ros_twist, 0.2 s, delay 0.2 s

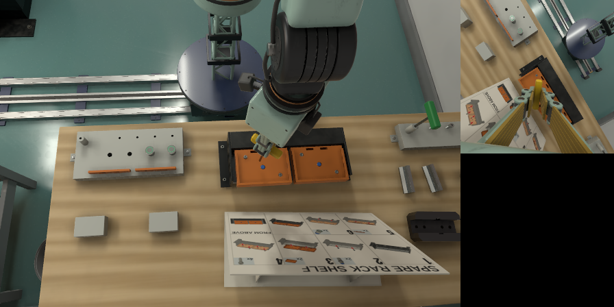R 740 30 219, 1 1 -100, -76 65 0, 17. Base. Camera 977 -108 871, -32 8 -94, 7 100 6

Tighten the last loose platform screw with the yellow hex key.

twist: {linear: {x: -0.022, y: -0.039, z: -0.024}, angular: {x: 0.00, y: 0.01, z: 0.14}}
gripper: {position: 0.000}
cmd_vel: {linear: {x: 0.000, y: 0.000}, angular: {z: 0.00}}
